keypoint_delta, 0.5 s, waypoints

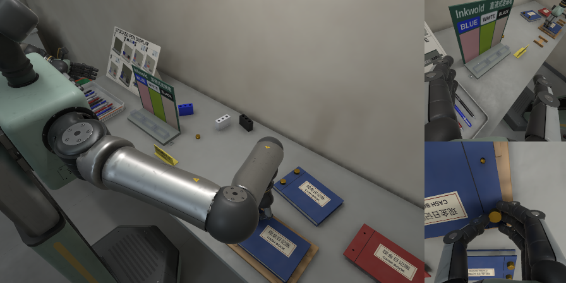R 124 844 494, -1 100 0, -65 0 76, 17, tips 0 -18 145, 23 10 145, 0 17 147, -23 11 146. L -569 638 1033, 85 51 -10, -3 -13 -99, 126, tips 0 76 145, 23 -74 147, 0 -74 147, -23 -74 147. Base. Camera 900, -3 71 71, 100 4 0

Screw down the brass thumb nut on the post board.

R499500501466500507533500491t500507498m500496499r500500500 L500500500500500500500500500 B500500500
